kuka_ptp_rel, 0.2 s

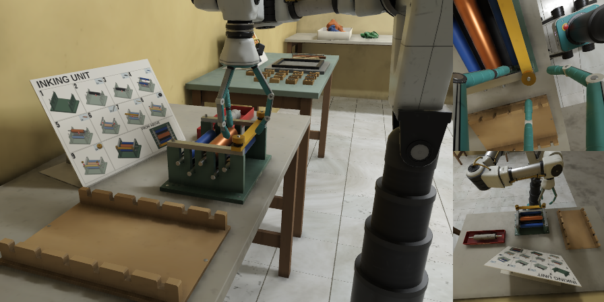R joints 82 27 -81 114 -96 97 137, 376 4 174, 0 0 -100, -63 77 0, 76, tips 0 -45 199, 38 22 199, -38 22 199. Torso joints 368. Camera 179 836 457, 24 -90 -37, -97 -26 0

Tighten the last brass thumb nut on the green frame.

PTP_REL {A1 2.25, A2 0.60, A3 2.06, A4 -0.69, A5 2.99, A6 1.91, A7 -1.06}
GRIP(105.5)
SET_thumb({thumb_x 0.0, thumb_y -10.8, thumb_z 0.1})
SET_index({index_x 9.3, index_y 5.0, index_z 0.1})
SET_middle({middle_x -9.4, middle_y 5.4, middle_z 0.1})
